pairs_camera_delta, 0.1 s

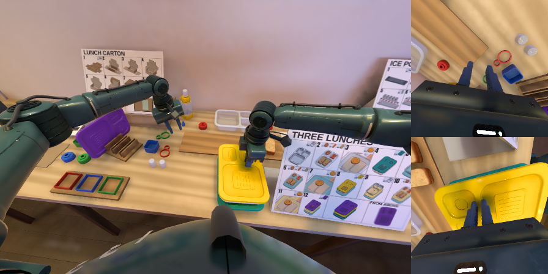R 154 90 556, 0 71 70, -6 70 -71, 10. L -130 -36 665, 15 64 75, -92 38 -14, 30. Base. Head 6 45. Camera 577, 0 -71 -70

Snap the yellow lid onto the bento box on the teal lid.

R: position x=+0 y=+0 z=+0 grip=-10 | L: position x=-5 y=+1 z=+15 rotation rx=+5.2 ry=+5.6 rz=+17.2 | base forward=+0 left=+0 turn_left=+0.0
